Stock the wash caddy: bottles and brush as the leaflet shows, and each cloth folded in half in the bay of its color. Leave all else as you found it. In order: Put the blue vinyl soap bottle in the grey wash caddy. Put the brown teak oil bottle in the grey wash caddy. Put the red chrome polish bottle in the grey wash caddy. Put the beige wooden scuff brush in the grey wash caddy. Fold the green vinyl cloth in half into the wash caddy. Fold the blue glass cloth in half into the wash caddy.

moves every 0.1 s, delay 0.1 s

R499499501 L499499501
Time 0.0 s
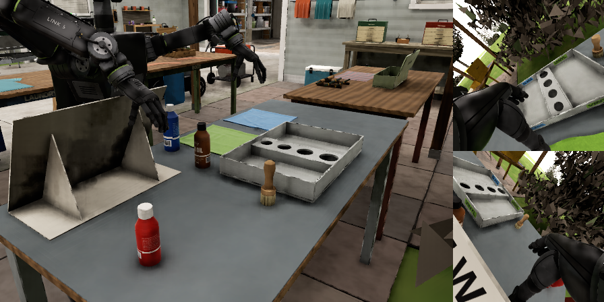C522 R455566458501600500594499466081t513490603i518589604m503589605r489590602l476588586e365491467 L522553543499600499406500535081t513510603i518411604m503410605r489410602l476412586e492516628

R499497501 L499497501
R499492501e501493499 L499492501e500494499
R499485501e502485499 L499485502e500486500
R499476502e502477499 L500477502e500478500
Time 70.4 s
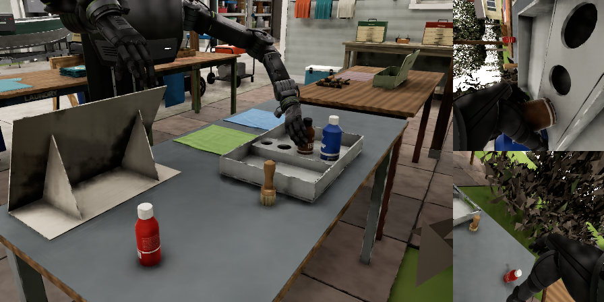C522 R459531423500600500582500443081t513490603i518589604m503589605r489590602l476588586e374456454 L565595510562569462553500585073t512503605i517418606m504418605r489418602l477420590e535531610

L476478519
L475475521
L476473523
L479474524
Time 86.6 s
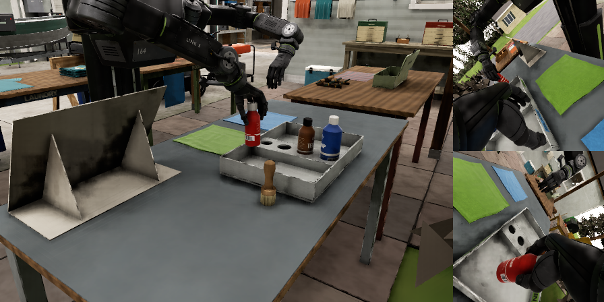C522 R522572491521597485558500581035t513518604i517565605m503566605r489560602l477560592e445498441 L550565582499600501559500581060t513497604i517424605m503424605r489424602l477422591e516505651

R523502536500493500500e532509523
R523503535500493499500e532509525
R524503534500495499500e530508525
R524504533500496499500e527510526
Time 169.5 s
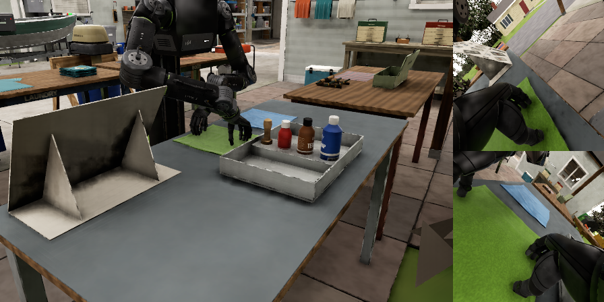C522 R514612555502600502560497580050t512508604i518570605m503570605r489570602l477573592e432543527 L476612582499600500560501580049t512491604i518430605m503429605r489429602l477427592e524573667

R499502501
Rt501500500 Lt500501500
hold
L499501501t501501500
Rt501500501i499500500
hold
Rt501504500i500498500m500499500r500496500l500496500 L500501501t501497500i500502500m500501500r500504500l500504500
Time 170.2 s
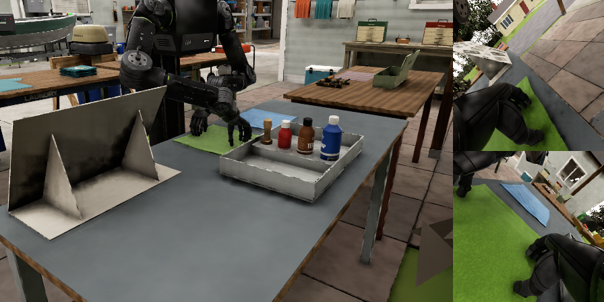C522 R513613555502600502560497580049t512509605i517570605m503571605r489570602l477573592e432543527 L476612582498600499560502580049t512491604i518430605m503429605r489429602l477427592e524573667

Rt501511499i500494500m500497500r500494500l500494500 Lt501489500i500506500m500503500r500506500l500506500
Rt502520497i500489499m500495499 Lt502482498i500509500m500504500l500505500
R500502502t502525495i500488499m500493499l500497500 Lt502481497i500509499m500505499r500503500l500503500
Rt502525494i500488498m500491499r500496500l500496500 L500502501t502476494i499512498m500509499r500504500l500504500
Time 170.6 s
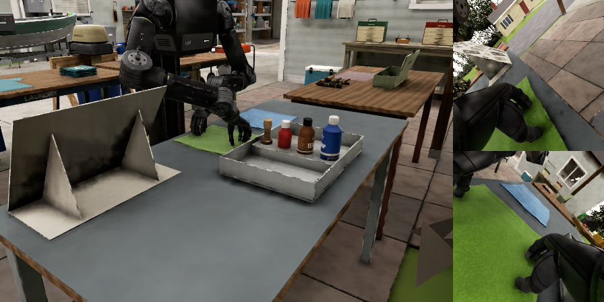C522 R513613555502600502561497580033t513519604i518562605m503568605r489565602l477567592e432543527 L476612582499600499560502580036t513482604i518436605m503431605r489435602l477433592e524573667

R500501501t501511497i500492499r500494500l500494500 Lt501488497i499509499r500506500l500506500
Rt500500501i500495500m500494500r500493500l500493500 Lt500498500i500505500r500506500l500506500
Rt499494503r500493500l500493500 L500501502t499505502m500504500r500506500l500506500
Rt499493503i500499500 Lt499506502i500501500r500505500l500505500
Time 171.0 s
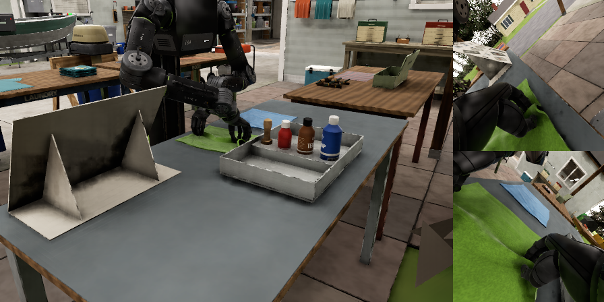C522 R514613555502600503560496580012t514533601i518556604m503561605r489558602l477560592e432543528 L476613582498600499560502580015t514469601i517443604m503438604r489441602l477440592e524573667

Rt499494502i500499500r500497500l500497500 Lt500505502
Rt500493501i500501500m500499500r500501500l500501500 Lt500506502i500499500m500501500r500499500l500499500
Rt500489502i500505501m500502501r500506500l500506500 Lt500510502i501496501m500499501r500494500l500494500
Rt500487502i500507501m500503501r500509500l500509500 Lt499512502i501493501m500498501r500491500l500491500
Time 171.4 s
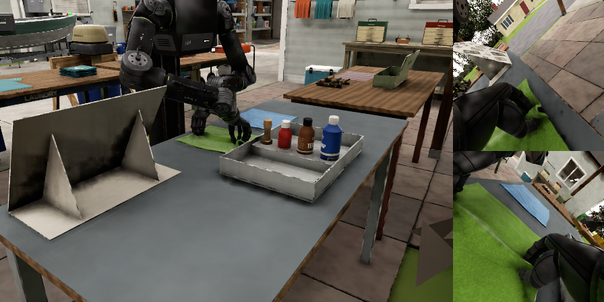C522 R513613555502600503560496580020t513526603i518557605m503561605r489557602l477558592e432543528 L476613582498600499560502580021t513474603i517443604m503438605r489443602l477441592e524573667

R499501501t499488502i500508501m500503501l500508500 Lt499512502m500498501
Rt499488501i500507500m500504500l500504500 Lt499511501i500493501m501497500
Rt499488501i500506500 Lt500511501i500494501
Rt500488501i500505500m500504500 Lt500512500i500495500
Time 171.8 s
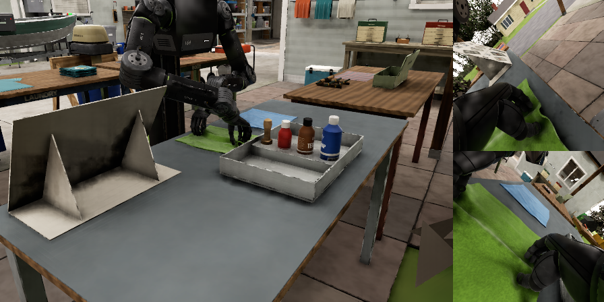C522 R513613555502600503561497580030t513520604i518563605m503563605r489564603l477566592e432543527 L476613582498600499560502580030t513480604i518438605m503437605r489436602l477434592e524573667

Rt500488501 Lt500511501i500495500m500498501
Lt500511501m500498501
Rt500495500i500499500m500499500r500498500l500498500 Lt500503501i500501500m500501500r500502500l500502500
Rt500503500i500498500m500499500r500496500l500496500 Lt501492499i500505500m500502500r500506500l500505500
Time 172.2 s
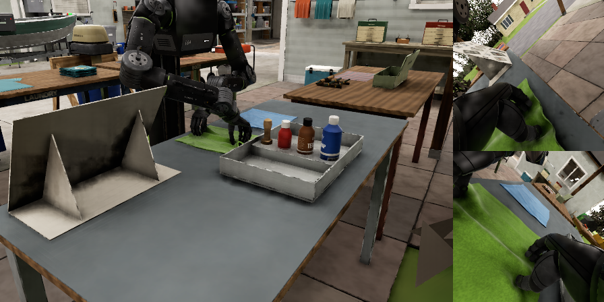C522 R514613555502600502561497580035t513517604i518566605m503565605r489564603l477566592e432543528 L476612582498600499560502580036t512484604i518435605m504437605r489436602l477434592e524573667

Rt501515497i500492499m500496499 Lt502480495i500511498m500505499r500505500
Rt502526492i500486498m500493499 Lt503470490i500516496m500508498l500503500
Rt504534485i499481495m500490497l500499500 Lt503471489i499516496m500510498r500503500l500503500
Rt503525488i499484496m500490498r500496500l500496500 Lt501485494m500509498r500505500l500505500
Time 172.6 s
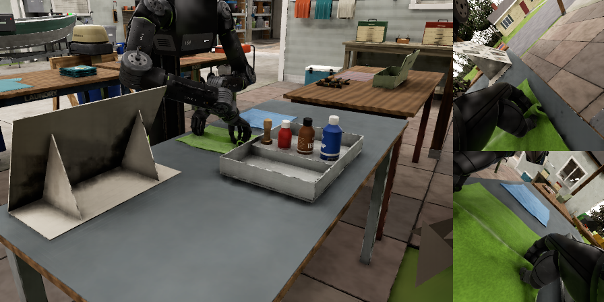C522 R513613555502600503561497580010t514536600i518557604m503561604r489560602l477562592e432543528 L476613582498600499560502580006t514463599i518447603m504441604r490441602l477439592e524573667

Rt501509497i500489498r500495500l500495500 Lt500495499i500508499m500506499r500505500l500506500
Rt501505499i500491498r500495500l500495500 Lt500499501i500506499m500503500r500505500l500505500
Rt501504500i500491498m500496500r500496500l500496500 Lt500500501m500503500r500504500l500504500
Rt500503500i500492498r500496500l500496500 Lt500501501i500505499r500503500l500503500
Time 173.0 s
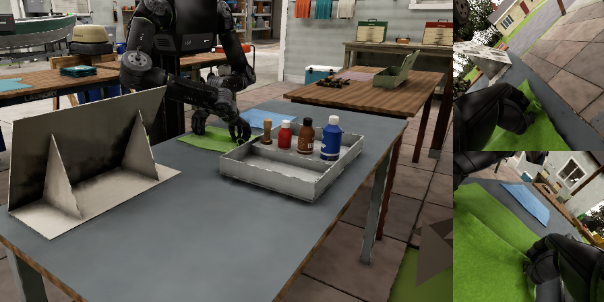C522 R513613555502600503561497580001t514541598i517555604m503555604r489555603l477556592e432543528 L476613582498600499560502580003t514462599i517447604m504446604r489447602l477446592e524573667

Rt500505499i500491498m500495500 Lt500498500i500507499m500503500r500502500
Rt501510496i500487496m500493498r500497500l500498500 Lt501489495i500511496m500506498r500502500
Rt502513493i499485495m501492497l500498500 Lt502483492i500515495m500508498l500501500
Rt503520488i499481492m501490496 Lt504476485i499519492m500510496r500502500l500502500
Rt503521486i499480492m501490496 Lt504475484i499520492m500510496r500502500
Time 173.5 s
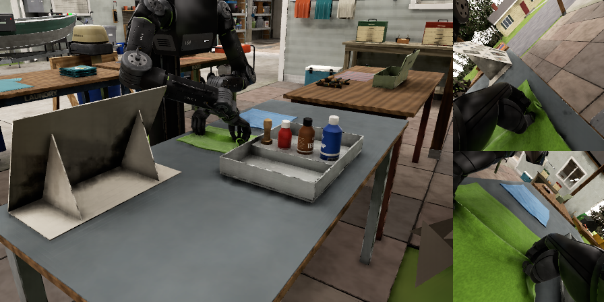C522 R513613555502600503560496580000t514542599i517554605m504554604r489550603l477552592e432543527 L476613582498600499560502580000t514461600i517448604m503449604r489450602l477449592e524573667

Rt503523485i500478491m500489496r500499500l500499500 Lt504474483i499521491m501510496r500502500l500502500
Li499522491m501511496r500502500
Rt503523484i498477490m500488495r500498500l500499500 Lt503474483r500502500l500502500
Rt503523484i492480492r500498500l500498500 Lt503474482i495523490r500502500
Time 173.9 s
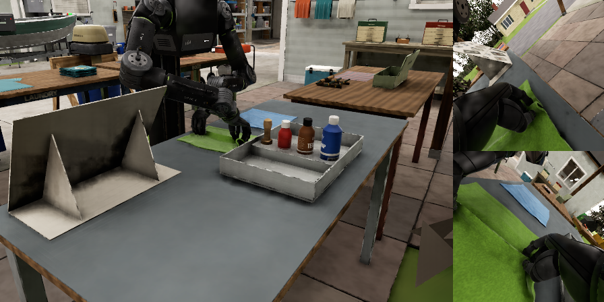C522 R513613555502600503561497580000t515544599i523552605m503553604r489549603l477551592e432543528 L476613582498600499560502580000t516460600i521448605m503450604r489452603l477451592e524573667

Ri494480491m501488495 Lt503473482m501511496r500503499l500502500
Rt505523484i496478491r500498499l500498500 Li496524489m501511495
Ri497478490 Lt504473481l500502500
Rt506523484m502487495 Lm501511495
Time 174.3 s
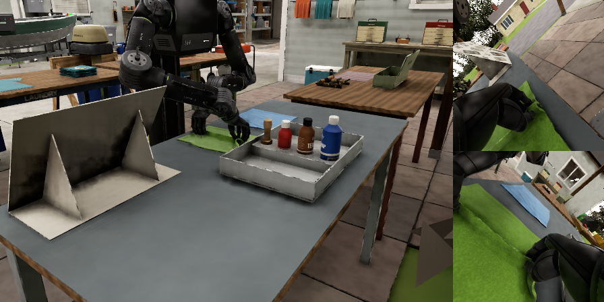C522 R513613555502600503560497580000t511544599i517553605m502553605r489547602l477549592e432543528 L476613582498600499561502580000t515460600i519448605m503451604r489454602l477453592e524573668

Ri500477490
hold
Ri500476489
Lr500502500
hold
Rl500499500
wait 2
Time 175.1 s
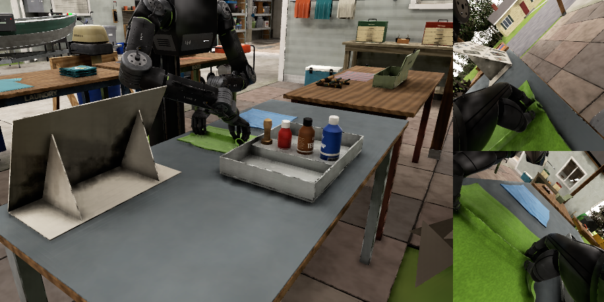C522 R513613555502600503560496580000t513544599i519553605m502553606r489547602l477547592e432543527 L476613582498600499561502580000t515460600i520448605m503451605r489454603l477454592e524573667

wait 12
R500499500 L500500501
R500496500 L500497501
R501491501r500499500 L500491501i497525489
R501486501m502486494 L500484500m501511495
R501480502t505524483 L500478501t504472481
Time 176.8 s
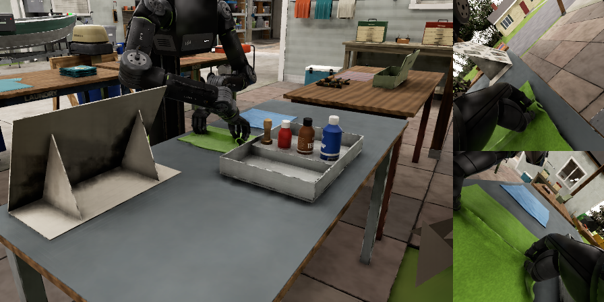C522 R513611555502600503560497580000t513544599i519553605m502553606r489546602l477547592e432542527 L477610582498600499560502580000t514460601i518448606m503452605r489454603l477454592e525572667

R501475502e500487493 L499475501m501511495r501502499
R502473501t505524483 L500473502i499526488l500501500
R502472500 L500472501t505471480e511493491
R503471499 L501471500m502512495r500502500e517488486
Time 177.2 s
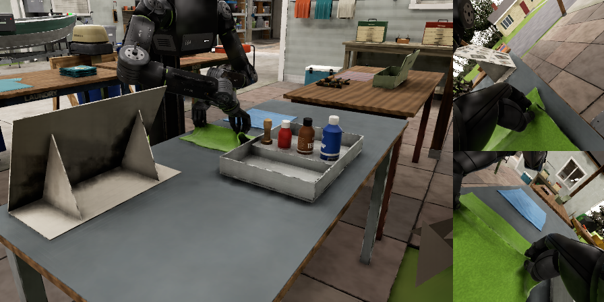C522 R513604555502600502560497580000t513545599i519553605m503553606r489546602l477547592e431539525 L477603582498600499560502580000t514460601i517448606m502452605r490455602l477455592e526572666

R504471499 L501472498e522484483
R505471498 L502473498m502512494e524481481
R505472497 L503474497l500501500e524479481
R505472497 L504475498i499527487r500502499e525478482
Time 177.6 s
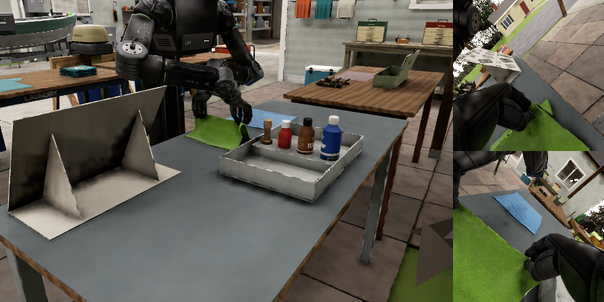C522 R515595554502600502560497580000t513545599i520553605m503553606r489546602l477547592e431535523 L477594581499600499560502580000t514460601i517448606m504452605r489455603l477455592e532567661

R505473498 L505474497e524476482
R506473498 L506475497e524474482
R507473497 L506475496e523472483
R509473494 L507476495e522472483
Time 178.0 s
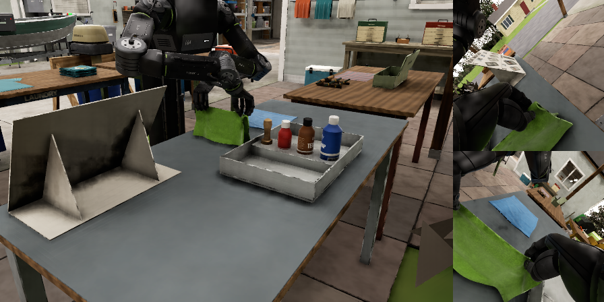C522 R516586553502600503560497580000t513545599i520553605m503553606r489546602l477547592e432532522 L479585579499600499560502580000t515460601i518448606m504452605r489456603l477456592e542557654

R509474493 L507477494e517475485
R509478493 L507479495e514479488
R508482494 L507481496e512481491
R506487496 L506486498e511483494
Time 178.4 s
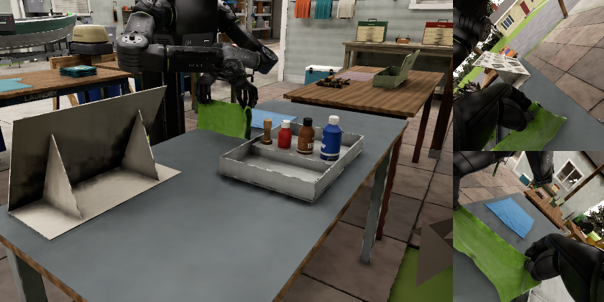C522 R519579551502600503560497580000t513545599i520553605m503553606r489546602l477547592e433530521 L482579577498600499560502580000t515460601i518448606m504452605r489456603l477456592e546551650

R505490498 L504491500e510486496
L502496501
hold
hold
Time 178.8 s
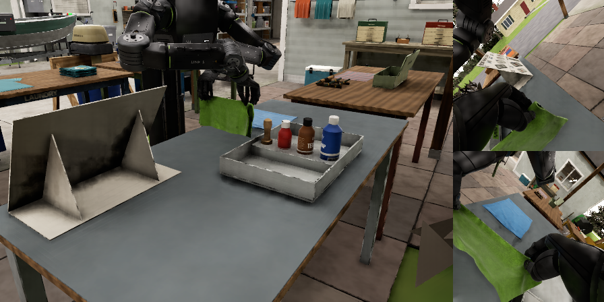C522 R520576550502600503560497580000t513545599i520553605m503553606r489546602l477547592e435529521 L483576577498600499560502580000t515460601i518448606m504452605r489456603l477456592e549546648

hold
hold
hold
hold
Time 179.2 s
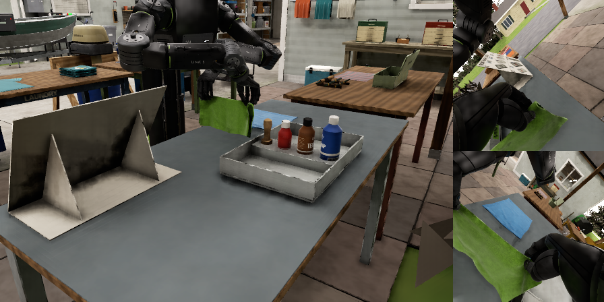C522 R520576550502600503560497580000t513545599i520553605m503553606r489546602l477547592e435529521 L483576577498600499560502580000t515460601i518448606m504452605r489456603l477456592e549546648

hold
hold
hold
hold
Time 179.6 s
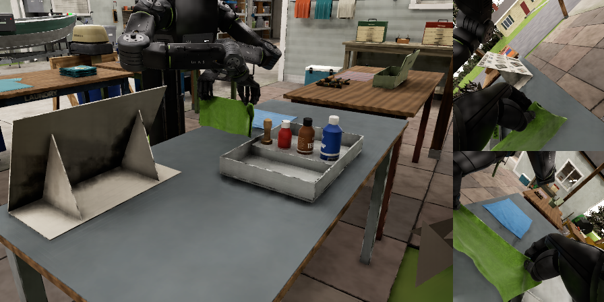C522 R520576550502600503560497580000t513545599i520553605m503553606r489546602l477547592e435529521 L483576577498600499560502580000t515460601i518448606m504452605r489456603l477456592e549546648

hold
hold
hold
hold
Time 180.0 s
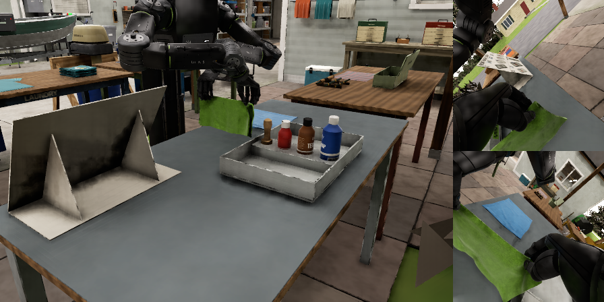C522 R520576550502600503560497580000t513545599i520553605m503553606r489546602l477547592e435529521 L483576577498600499560502580000t515460601i518448606m504452605r489456603l477456592e549546648

hold
hold
hold
hold
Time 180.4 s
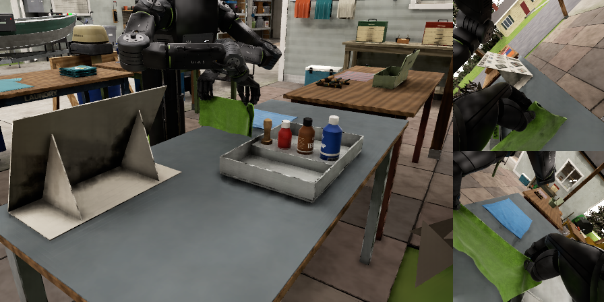C522 R520576550502600503560497580000t513545599i520553605m503553606r489546602l477547592e435529521 L483576577498600499560502580000t515460601i518448606m504452605r489456603l477456592e549546648

hold
hold
hold
hold
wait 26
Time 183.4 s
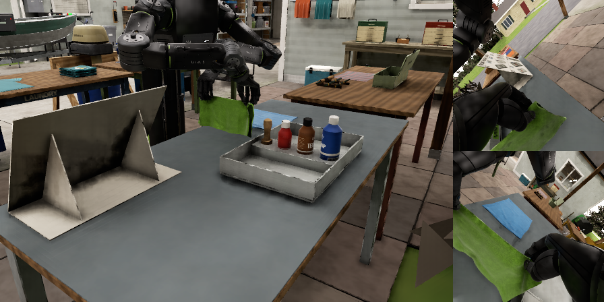C522 R520576550502600503560497580000t513545599i520553605m503553606r489546602l477547592e435529521 L483576577498600499560502580000t515460601i518448606m504452605r489456603l477456592e549546648

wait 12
R500497499 L499497500
R498494497 L497494498
R495489493 L495489495
R492484490 L492485492
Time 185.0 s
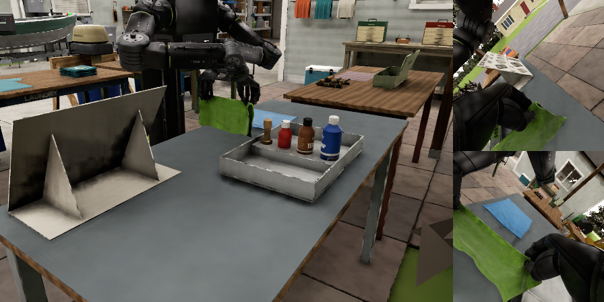C522 R520576549502600503560497580000t513545599i520553605m503553606r489546602l477547592e434528520 L483575576498600499560502580000t515460601i518448606m504452605r489456603l477456592e549546647

R490479487 L489480489e498484479
R488475486 L487477487e500476475
R489476486 L488478488e500476476
R491479488 L489481489
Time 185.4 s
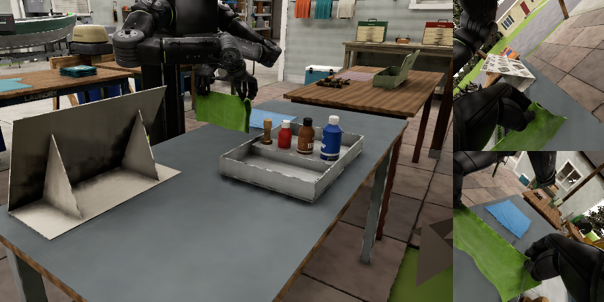C522 R517570546502600503560497580000t513545599i520553605m503553606r489546602l477547592e431525520 L480570573498600499560502580000t515460601i518448606m504452605r489456603l477456592e549542642

R495484491 L493487492e498487486
R497489495 L495490495e500488490
R499494498
hold
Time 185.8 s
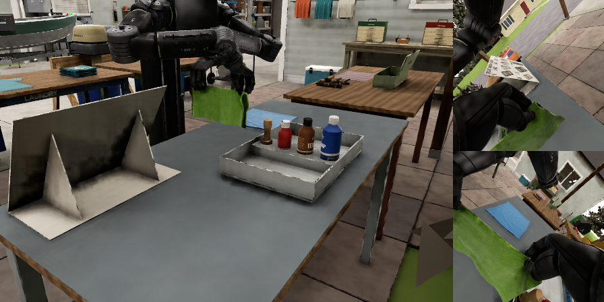C522 R515565542502600503560497580000t513545599i520553605m503553606r489546602l477547592e429523519 L478565569498600499560502580000t515460601i518448606m504452605r489456603l477456592e548536636

hold
hold
hold
hold
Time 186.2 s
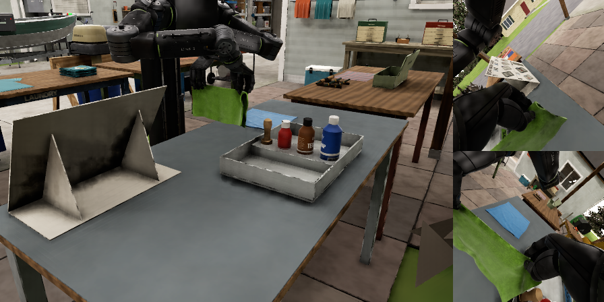C522 R515564542502600503560497580000t513545599i520553605m503553606r489546602l477547592e428523519 L478564569498600499560502580000t515460601i518448606m504452605r489456603l477456592e549535635

hold
hold
B501499501
B503493503
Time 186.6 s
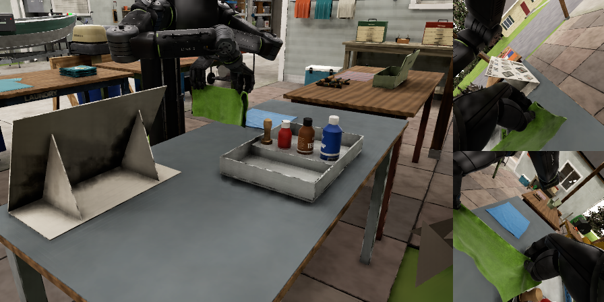C522 R515564542502600503560497580000t513545599i520553605m503553606r489546602l477547592e429523519 L478564569498600499560502580000t515460601i518448606m504452605r489456603l477456592e549535635

B507483507
B511472512
B515463516
B519455519
